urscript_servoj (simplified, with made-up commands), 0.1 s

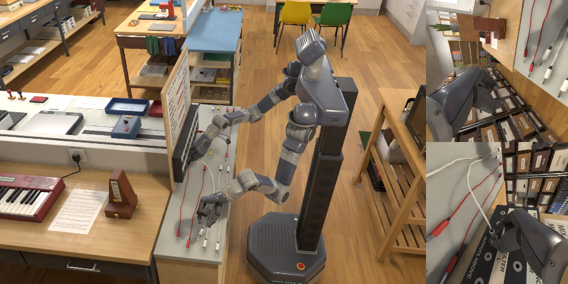R joints 8 42 -58 81 29 -48 -51, 582 90 106, 71 -2 -70, 2 100 0, 4, tips 18 33 124, 16 61 125, 7 45 63, -10 41 57, -22 41 51. L joints 55 29 -4 103 25 -80 -79, 447 563 188, 25 66 -71, -93 36 1, 13, tips 16 -27 124, 16 -66 125, 7 -43 74, -9 -40 66, -22 -39 60. Torso joints 665. Base. Camera 315 1390 1222, 9 -79 -61, -99 -11 -1
right: servoj([0.1417, 0.7374, -1.0105, 1.4157, 0.5069, -0.8404, -0.8932])
right: rq_move(244)
right: set_thumb([0.018, 0.033, 0.124])
right: set_index([0.016, 0.061, 0.125])
right: set_middle([0.007, 0.045, 0.063])
right: set_ring([-0.010, 0.041, 0.057])
right: set_little([-0.022, 0.041, 0.051])
left: servoj([0.9624, 0.5094, -0.0783, 1.7911, 0.4399, -1.4010, -1.3845])
left: rq_move(222)
left: set_thumb([0.016, -0.027, 0.124])
left: set_index([0.016, -0.066, 0.125])
left: set_middle([0.007, -0.043, 0.074])
left: set_ring([-0.009, -0.040, 0.066])
left: set_little([-0.022, -0.039, 0.060])
set_torso([0.665])
set_base([0.000, 0.000, 0.0000])

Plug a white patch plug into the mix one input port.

right: servoj([0.1441, 0.7343, -1.0112, 1.4215, 0.5016, -0.8432, -0.8909])
right: rq_move(224)
right: set_thumb([0.016, 0.027, 0.124])
right: set_index([0.015, 0.066, 0.125])
right: set_middle([0.007, 0.044, 0.068])
right: set_ring([-0.010, 0.040, 0.060])
right: set_little([-0.021, 0.041, 0.054])
left: servoj([0.9642, 0.5080, -0.0770, 1.7951, 0.4417, -1.4036, -1.3852])
left: set_index([0.015, -0.066, 0.125])
left: set_middle([0.007, -0.044, 0.074])
left: set_little([-0.021, -0.039, 0.060])
set_base([0.000, 0.000, -0.0001])
